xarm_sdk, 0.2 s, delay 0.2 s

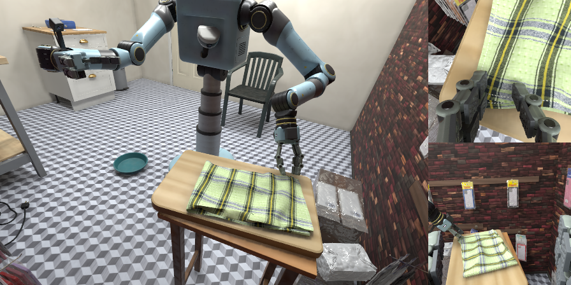R 654 20 1041, 0 100 9, 100 0 -1, 104. L 432 538 763, 47 38 -80, 50 -86 -11, 28. Camera 996 544 1174, -75 -38 -54, -49 87 7
right.set_servo_cartesian([653.6, 20.2, 1041.3, -3.8, -85.1, -86.3])
right.set_gripper_position(850)
left.set_servo_cartesian([432.1, 538.4, 762.7, -172.0, -36.0, 25.3])
left.set_gripper_position(229)

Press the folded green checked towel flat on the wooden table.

right.set_servo_cartesian([653.8, 20.2, 1041.2, -4.0, -85.1, -86.1])
left.set_servo_cartesian([434.4, 537.8, 756.2, -171.0, -35.8, 24.7])
left.set_gripper_position(190)
